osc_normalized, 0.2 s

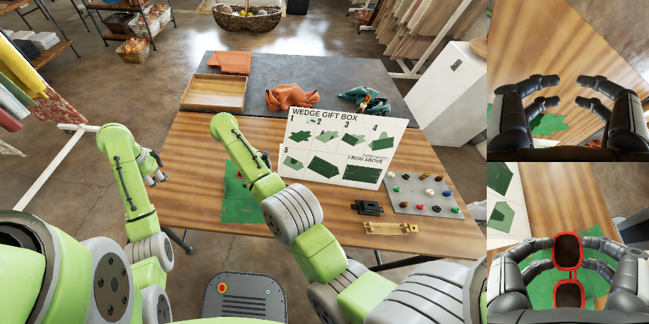R 464 -39 123, -17 -53 -83, -95 31 0, 36, tips 18 -26 131, 18 26 131, -18 27 131, -18 -27 131. L 468 352 118, 22 -3 -98, 84 52 17, 22, tips 18 19 130, 18 -19 130, -18 -19 131, -18 19 130. Base. Camera 105 7 740, 57 4 -82, 7 -100 0

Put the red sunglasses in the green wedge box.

[0.004, -0.003, -0.002, 0.000, 0.000, 0.000, 0.43, 0.000, 0.000, 0.000, 0.000, 0.000, 0.000, 0.000, 0.000, 0.000, 0.000, 0.007, -0.006, 0.003, -0.003, -0.001, 0.000, 0.000, 0.000, 0.64, 0.000, 0.000, 0.000, 0.000, 0.000, 0.000, 0.000, 0.000, 0.000, 0.000, 0.000, 0.000, 0.037, -0.038, 0.085]
